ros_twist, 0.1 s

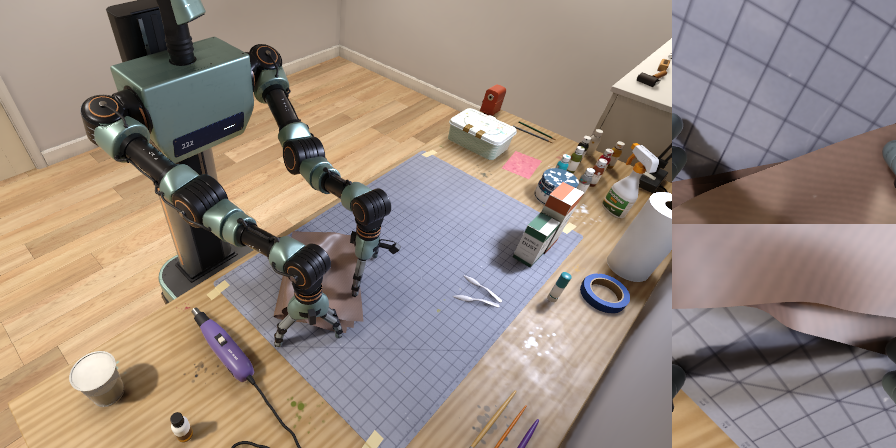R 700 -148 16, 4 -4 -100, 50 87 -1, 124, tips 0 -71 145, 12 70 146, -12 70 146. L 656 90 17, 0 1 -100, 43 -90 -1, 124, tips 0 71 146, 12 -70 147, -12 -70 147. Camera 1114 -515 916, -49 52 -70, 70 71 4

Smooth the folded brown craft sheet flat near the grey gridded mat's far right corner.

right_twist: {linear: {x: 0.005, y: 0.025, z: 0.008}, angular: {x: 0.00, y: 0.00, z: 0.00}}
right_gripper: {position: 0.124}
right_thumb: {thumb_x: 0.000, thumb_y: 0.000, thumb_z: 0.000}
right_index: {index_x: 0.000, index_y: 0.000, index_z: 0.000}
right_middle: {middle_x: 0.000, middle_y: 0.000, middle_z: 0.000}
left_twist: {linear: {x: 0.000, y: 0.000, z: 0.000}, angular: {x: 0.00, y: 0.00, z: 0.00}}
left_gripper: {position: 0.123}
left_thumb: {thumb_x: 0.000, thumb_y: 0.000, thumb_z: 0.000}
left_index: {index_x: 0.000, index_y: 0.000, index_z: 0.000}
left_middle: {middle_x: 0.000, middle_y: 0.000, middle_z: 0.000}
